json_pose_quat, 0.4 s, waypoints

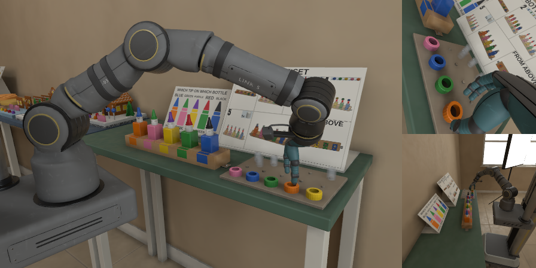R 453 -325 49, 0 0 -100, 76 65 0, 44, tips 12 11 104, 20 67 106, 5 68 105. Base. Camera -98 -661 329, 62 74 -28, 76 -65 -4
{"arm": {"position": [0.453, -0.325, 0.049], "rotation": [0.001, -0.420, -0.908, 0.001], "gripper": 0.044, "thumb": [0.012, 0.011, 0.104], "index": [0.020, 0.067, 0.106], "middle": [0.005, 0.068, 0.105]}, "base": [0.000, 0.000, 0.000]}

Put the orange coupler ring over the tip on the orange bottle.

{"arm": {"position": [0.453, -0.326, 0.028], "rotation": [-0.001, -0.420, -0.908, 0.002], "gripper": 0.041, "thumb": [0.013, 0.014, 0.104], "index": [0.020, 0.066, 0.105], "middle": [0.005, 0.067, 0.105]}}
